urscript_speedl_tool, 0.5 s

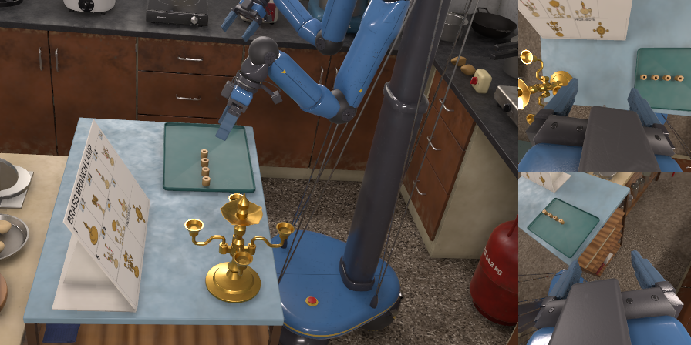R 15 862 2132, -50 67 -55, -74 0 67, 94. L 4 832 1406, -36 92 -16, 4 19 98, 94. Base. Camera 1126, 7 56 82, 99 -12 0

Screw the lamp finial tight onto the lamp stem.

halt
